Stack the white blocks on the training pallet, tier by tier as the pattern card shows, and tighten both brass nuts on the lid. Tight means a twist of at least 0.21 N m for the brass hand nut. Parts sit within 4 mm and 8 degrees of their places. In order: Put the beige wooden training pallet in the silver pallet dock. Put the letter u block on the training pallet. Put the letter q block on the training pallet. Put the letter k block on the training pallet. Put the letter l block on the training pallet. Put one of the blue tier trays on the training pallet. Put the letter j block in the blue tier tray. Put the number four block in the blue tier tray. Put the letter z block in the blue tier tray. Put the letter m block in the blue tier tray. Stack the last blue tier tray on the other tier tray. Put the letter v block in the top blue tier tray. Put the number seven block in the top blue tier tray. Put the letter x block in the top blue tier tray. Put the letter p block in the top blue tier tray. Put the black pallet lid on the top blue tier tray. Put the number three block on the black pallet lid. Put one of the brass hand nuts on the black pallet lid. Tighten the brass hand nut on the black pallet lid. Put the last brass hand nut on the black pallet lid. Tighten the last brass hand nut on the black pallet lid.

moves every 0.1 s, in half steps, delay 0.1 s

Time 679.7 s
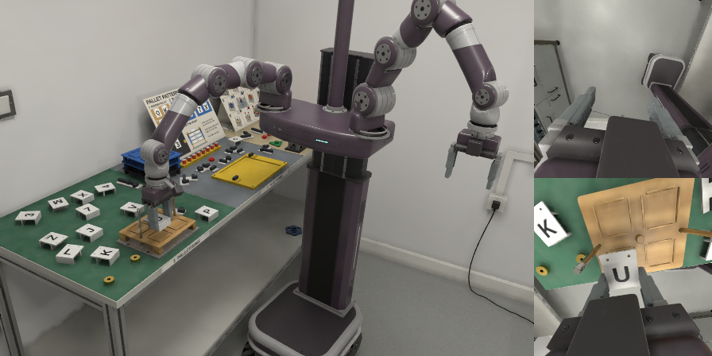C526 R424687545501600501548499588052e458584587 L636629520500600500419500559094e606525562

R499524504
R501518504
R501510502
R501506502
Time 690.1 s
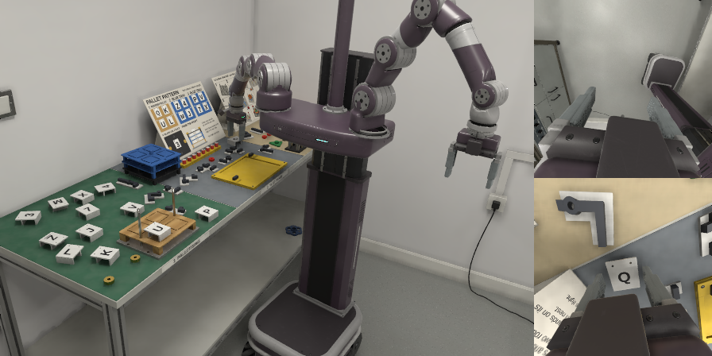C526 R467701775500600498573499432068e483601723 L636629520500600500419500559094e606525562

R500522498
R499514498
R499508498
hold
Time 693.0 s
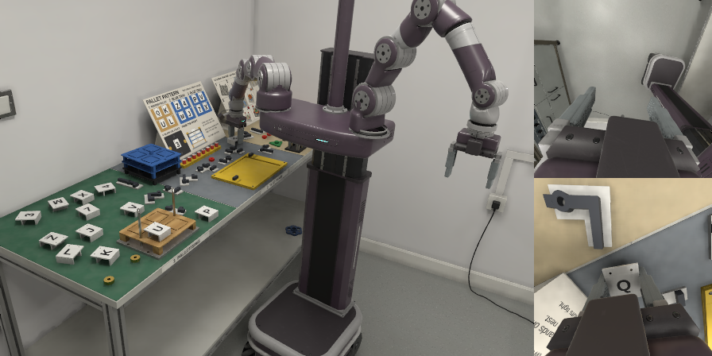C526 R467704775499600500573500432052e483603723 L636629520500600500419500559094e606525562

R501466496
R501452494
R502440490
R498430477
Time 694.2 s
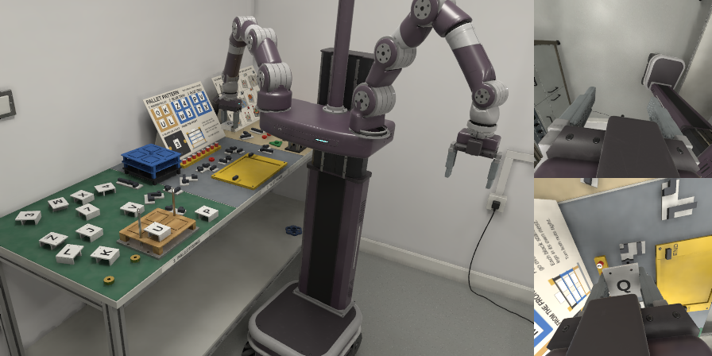C526 R461676745500600501589501455052e478562711 L636629520500600500419500559094e606525562

R484488418498464500500
R482486417498464500500
R482486417498462500500
R484486418498462500500
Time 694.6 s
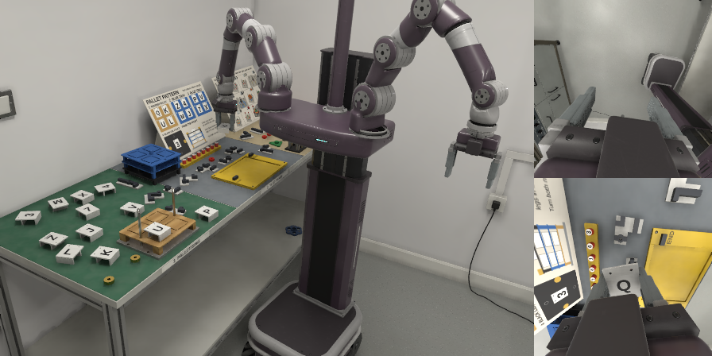C526 R456673726500600501599500484052e472552701 L636629520500600500419500559094e606525562

R484486418498464500500
R484488418498464500500
R485488420498464500500
R483490419498462500500
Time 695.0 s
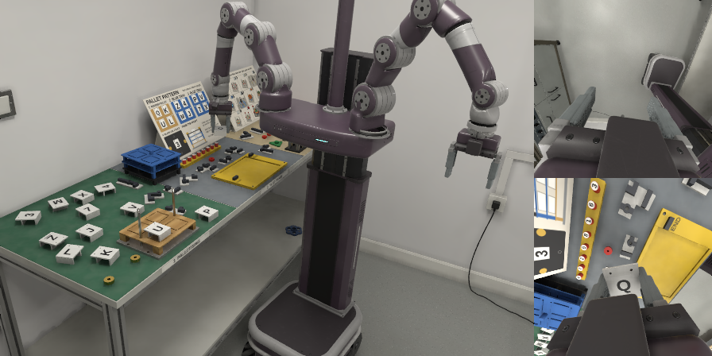C526 R453670709500600501599500510052e468547692 L636629520500600500419500559094e606525562

R483490419498462500500
R484492418498464500500
R484492418498464501500
R486492418498464501500
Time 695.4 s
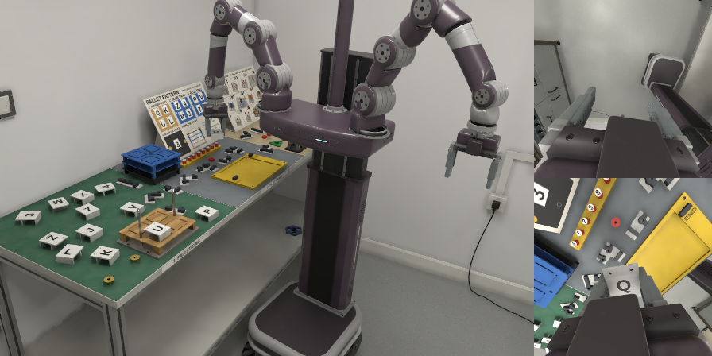C526 R450668694501600500594499533052e464544684 L636629520500600500419500559094e606525562

R486492418500464500500
R486492418500462500500
R484492418498462500500
R486496416498464500500
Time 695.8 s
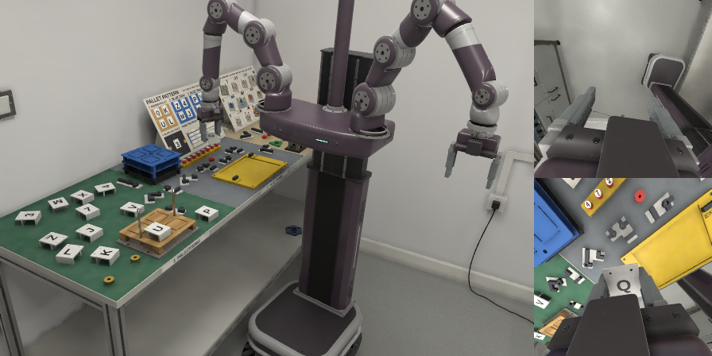C526 R446666675500600501580499560052e459541668 L636629520500600500419500559094e606525562

R485498412498464500500
R485498405498466500500
R485496397498472500500
R484496399498480501500
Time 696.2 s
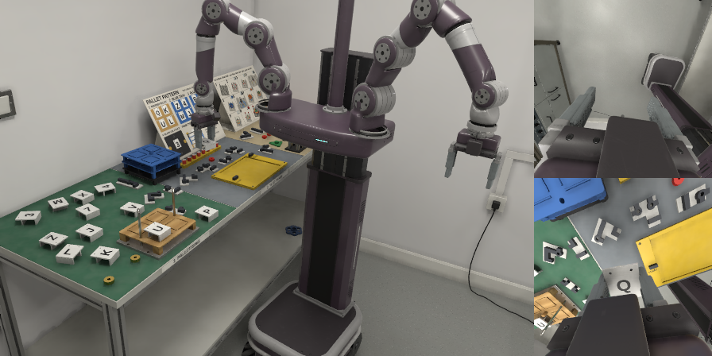C526 R443666658500600501565499576052e456540657 L636629520500600500419500559094e606525562

R485496405498488501500
R485496420498494500500
R488498435
R490498456
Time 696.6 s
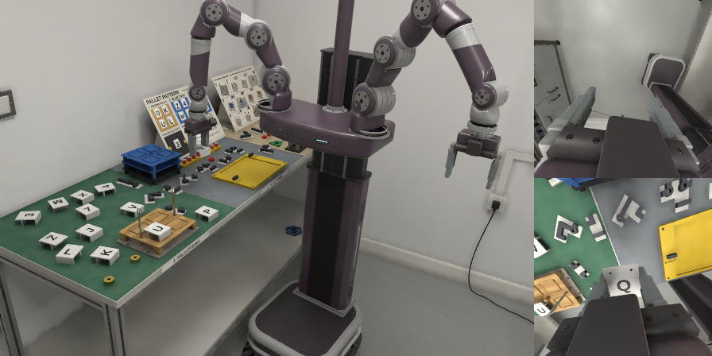C526 R440665639500600500559500581052e455540642 L636629520500600500419500559094e606525562

R494498474
R497500487
hold
hold
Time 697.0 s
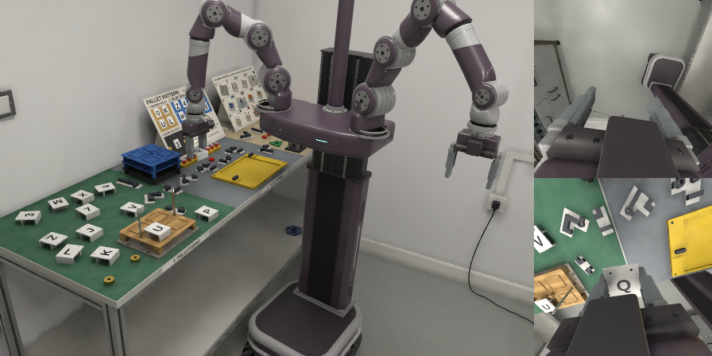C526 R439665634500600500559500581052e456540638 L636629520500600500419500559094e606525562

hold
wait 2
R501500504
hold
hold
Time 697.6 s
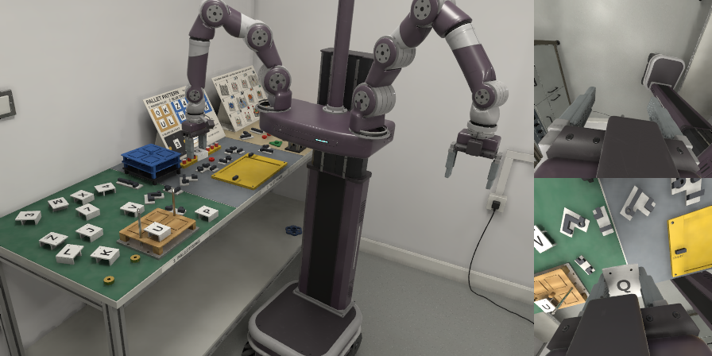C526 R439665634500600500559500581052e455541638 L636629520500600500419500559094e606525562

hold
B502500500
B509500502
B520500505
